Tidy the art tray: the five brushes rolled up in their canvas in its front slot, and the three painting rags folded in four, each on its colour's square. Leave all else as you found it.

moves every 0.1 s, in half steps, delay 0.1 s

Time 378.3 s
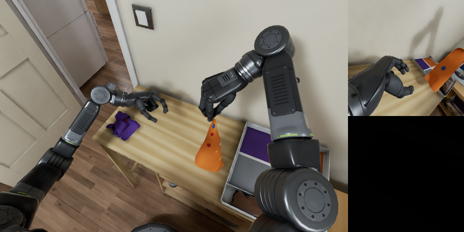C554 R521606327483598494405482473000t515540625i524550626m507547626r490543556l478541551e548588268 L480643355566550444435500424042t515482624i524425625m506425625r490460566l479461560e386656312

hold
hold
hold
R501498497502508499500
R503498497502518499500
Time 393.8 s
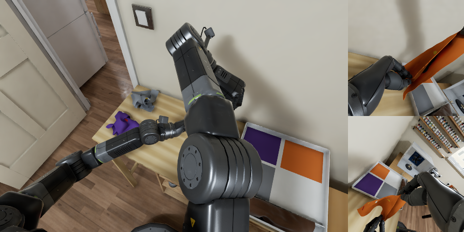C554 R536608336516598492586482453000t516541625i525551626m507545625r490543556l478541551e514566273 L526654338585531459456500410000t515461625i525452625m507451626r490460563l479461557e402660311

Lr500500497
Lr500500497l500500498
Ll500500498
Lr500499497
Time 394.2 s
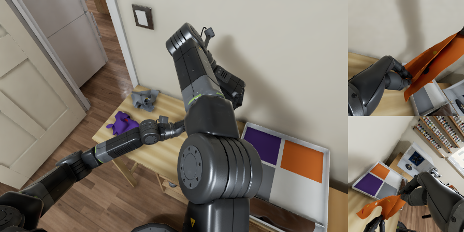C554 R536608336516598492586482453000t516541625i525551626m507545624r490543556l478541551e514566273 L526654338585531459456500410000t515461625i525452625m507451626r490460560l479461554e402660311

Ll500499498
R501498496500498500500 L499496498
R501500496500492500500 L492492503503500503500r499499499
R500502494502484499500 L485488505505500509500l500499499
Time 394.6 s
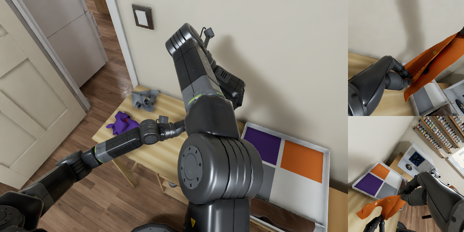C554 R536608336516598492587482454000t516541625i525551626m507545624r490543556l478541551e514566273 L526654338585532459456500410000t515461625i525452625m507451626r490459557l479460552e402660311

R498504490503476501500e534466475 L478484510507500512500r499499499
R498504488503472501500e543468472 L475480513507500514500r500498499l500499500
R500504489503470501500e546474473 L473478514508500516500l500499500
R498506490503470501500e546480473 L473476514508502516500
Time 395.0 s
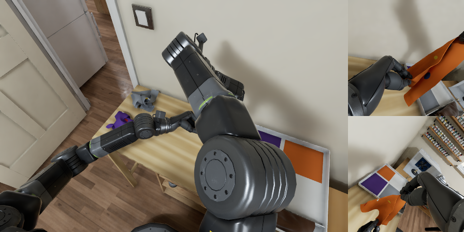C554 R536609335517598496594483470000t516541625i525551626m507545624r490543556l478541551e520560268 L521651341582541460456500410000t515461625i525452625m507451626r490458556l478459551e399657314

R498506490504468501500e547484472 L471478515508502516500
R498506490504468499500e541486472 L472478512508502516500
R498506490502470499500 L474478511508500516500
R498506490503470501500 L475476513510500516500
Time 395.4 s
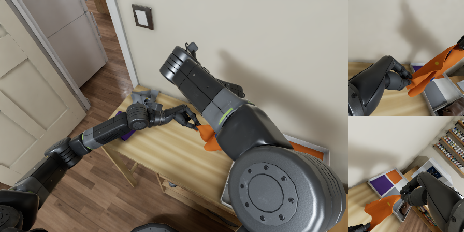C554 R535611333518598502598483493000t516541625i525551626m507545624r490543556l478541551e530555262 L514647345576553462456500410000t515461625i525452625m507451626r490457556l478458551e396650319

R498506490504468501500 L476474511512502517500
R498508490505468502500e541494472 L479474506512502517500
R498508490503470503500e549506476 L477474502512500517500
R498508490503470503500 L477474502512500517500
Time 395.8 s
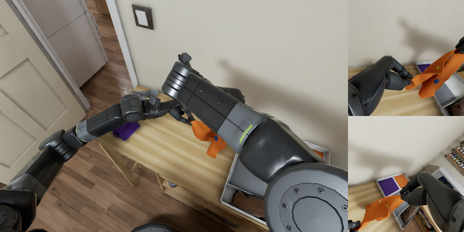C554 R534613332515598509597484516000t516541625i525551626m507545624r490543556l478541551e538553256 L509643347568565467455502411000t515461625i525452625m507451626r490457556l478458551e394644323

R498508490506470504500 L477474502513500519500
R496508489506470504500 L478474499513502519500
R496508489506468504500 L477472502512502517500
R496508489506470504500 L477474502512500517500
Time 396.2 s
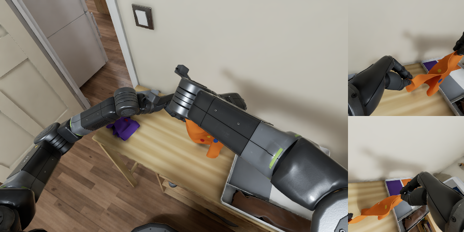C554 R533616331510598515592485537000t516541625i525551626m507546625r490543556l478541551e547554250 L503638348559576474454505411000t515461625i525452625m507451626r490457556l478458551e392637326

R498510490506470504500 L477474502512500517500
R498510490506470504500 L479474501512500517500
R498510490506470504500 L479474501514500516500
R497508491505468502500e533510469 L478474499515502518500
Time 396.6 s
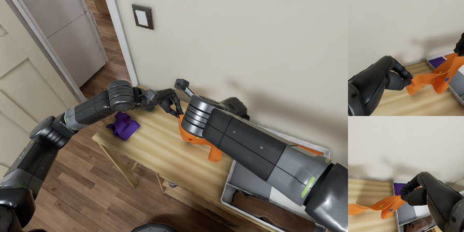C554 R533618329503598521581486556000t516542625i525551626m507546625r490543556l478541551e556556244 L498633350549585481454507412000t515461625i525452625m507451626r490457556l478458551e392631328

R497508491505470502500e532512469 L480474499514500516500
R498508490506470504500e533516469 L480474499514498516500
R498510490506470504500 L484474497516498514500
R497508492506470504500 L487470494516498514500
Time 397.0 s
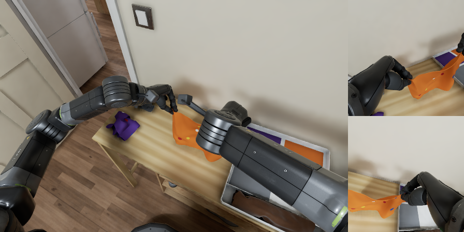C554 R532620328496597524567485573000t516542625i525551626m507546625r490543556l478541551e563558237 L493628350538592491453511412000t515461625i525452625m507451626r490457556l478458551e392624330

R497508492506472504500 L489474493515498512500
R498506494505476502500 L489476493514498510500
R498504494503480503500 L490482495512500509500
R498502494503486501500 L492488496506500506500
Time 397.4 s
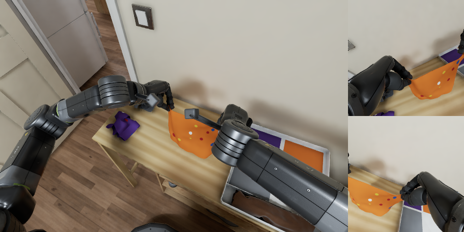C554 R531622327489596526551483584000t516542625i525551626m507546625r490543556l478541551e569563231 L490624350531595502453517413000t515461625i525452625m507451626r490457556l478458551e393619332

hold
L499496498
hold
hold
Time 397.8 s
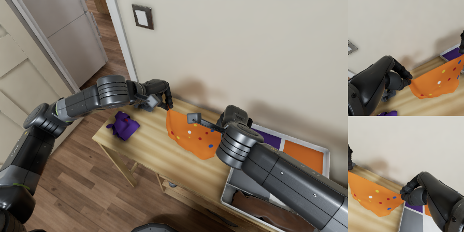C554 R531623327487596526548483586000t516542625i525551626m507546625r490543556l478541551e571565229 L490623350529596504453517414000t515461625i525452625m507451626r490457556l478458551e394618332

R499498498
hold
hold
L497498499
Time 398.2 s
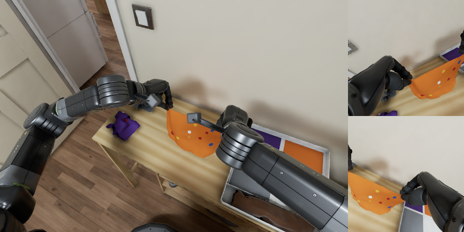C554 R531623327487596526548483586000t516542625i525551626m507546625r490543556l478541551e571565229 L490623350529596504453517414000t515461625i525452625m507451626r490457556l478458551e394618332

hold
hold
hold
hold
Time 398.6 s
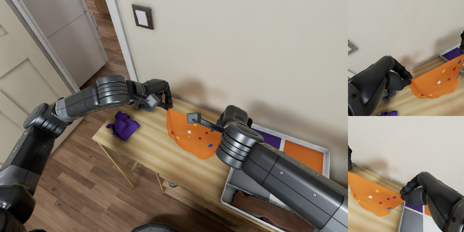C554 R531623327487596526548483586000t516542625i525551626m507546625r490543556l478541551e571565229 L490623350529596504453517414000t515461625i525452625m507451626r490457556l478458551e394618332

hold
hold
hold
hold
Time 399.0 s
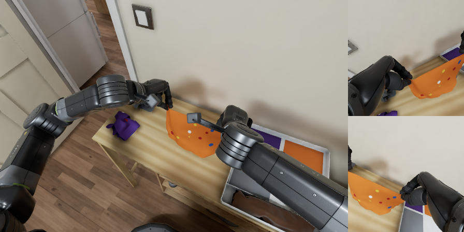C554 R531623327487596526548483586000t516542625i525551626m507546625r490543556l478541551e571565229 L490623350529596504453517414000t515461625i525452625m507451626r490457556l478458551e394618332

hold
hold
hold
hold
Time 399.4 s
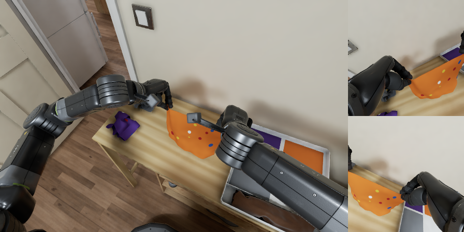C554 R531623327487596526548483586000t516542625i525551626m507546625r490543556l478541551e571565229 L490623350529596504453517414000t515461625i525452625m507451626r490457556l478458551e394618332

hold
hold
R493502488 L493500488
R487504475 L487502477
R481506466e503496486 L480504467
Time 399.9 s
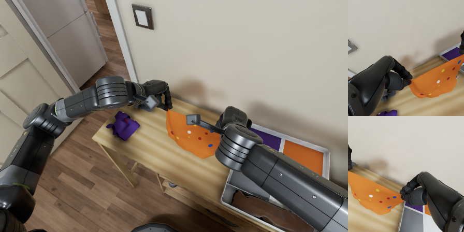C554 R530623325487596526548483586000t516542625i525551626m507546625r490543556l478541551e571565229 L489623349529596504453517414000t515461625i525452625m507451626r490457556l478458551e393618332

R478506461e502494487 L477506459
R476510458e503496486 L477508455
R478508457 L476508456500500500500
R479508454 L476508456e477500495
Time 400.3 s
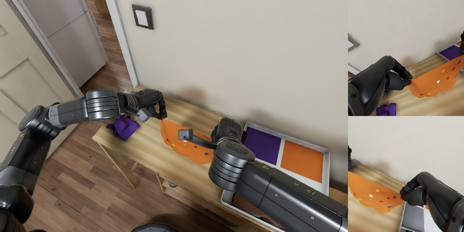C554 R526625317487596527548483586000t516542625i525551626m507546625r490543556l478541551e572564226 L484625340529596504453518414000t515461625i525452625m507451626r490457556l478458551e390620331

R482508456 L476510458
R485518463498498501500 L481518464
R491526476496498501500 L487526475498500501500
R501532497497500503500 L499530498496500501500
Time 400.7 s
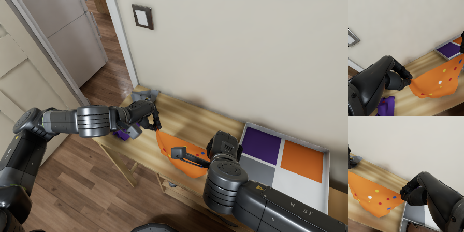C554 R522629309487596526547483587000t516542625i525551626m507546625r490543556l478541551e573565224 L480629332529596504453518414000t515461625i525452625m507451626r490457556l478458551e385621330

R513534519497500503500 L511532517495500504500
R517536528494500502500 L517536528495500504500
R517534528494500502500e497512522 L517534530494500502500
R516532526497500503500 L515532531496500501500
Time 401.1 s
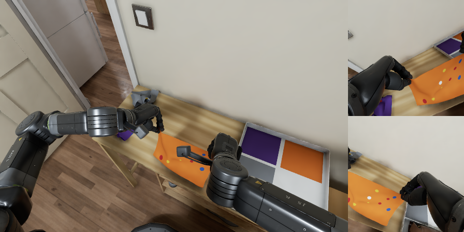C554 R524636313485596523548487587000t516542625i525551626m507546625r490543556l478541551e574569227 L482636336527596500453514413000t515461625i525452625m507451626r490457556l478458551e385624329

R516532526497500503500 L517532528496500501500
R517532528496500501500 L517532528496500501500
R518532527496500501500 L517532528497500503500
R519532529496500501500 L516532533
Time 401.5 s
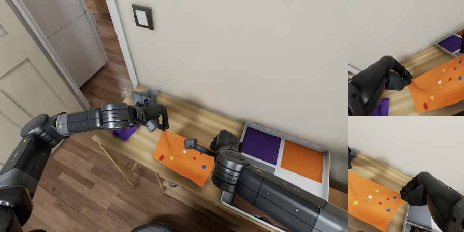C554 R528644319483597519548491587000t516542625i525551626m507546625r490543556l478541551e574573231 L486644342525597497453510413000t515461625i525452625m507451626r490457556l478458551e387627328

R520532533e494518525 L517530534498500501500
R520530531499500503500e494516524 L516530533496500501500
R519526529499500503500 L515528531
R519526529498500501500 L518528532498500501500
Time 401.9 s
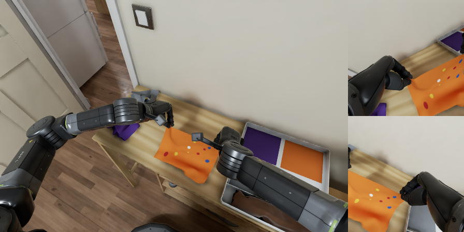C554 R532651326481597517548494588000t516542625i525551626m507546625r490543556l478541551e573577236 L490651350524597495452507412000t515461625i525452625m507451626r490457556l478458551e390630328

R520528531498500501500 L519528534498500501500
R521526535498500501500 L519528534498500501500e518502502
R521526535498500501500 L519528534498500501500
R520526531498502501500 L518526532498500501500
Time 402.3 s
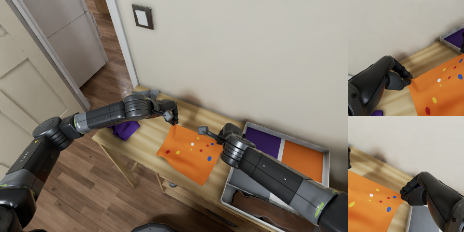C554 R537658334481597515547496588000t516542625i525551626m507546625r490543556l478541551e572581241 L494658357523597493452505412000t515461625i525452625m507451626r490457556l478458551e394632328

R520526531498502501500 L516526533498500501500
R518526532499500503500e485516529 L516524533498500501500
R516524533499500503500 L516524533498500501500
R515524529498500501500 L517524528498500501500
